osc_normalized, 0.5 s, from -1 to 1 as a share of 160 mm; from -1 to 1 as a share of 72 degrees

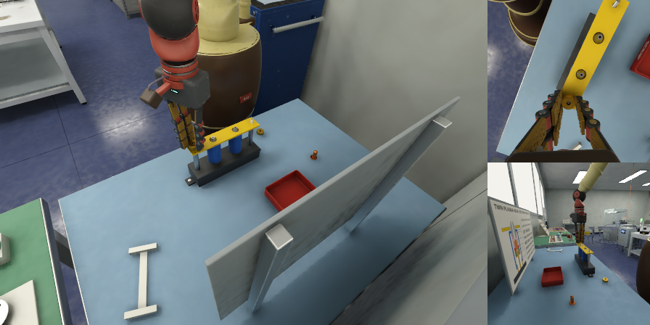R 411 -374 969, 0 0 -100, 94 34 0, 23. Camera 785 -570 1377, -46 45 -76, 67 74 4

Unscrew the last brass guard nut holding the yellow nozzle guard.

[0.001, 0.001, -0.004, 0.002, 0.002, 0.093, 0.43]
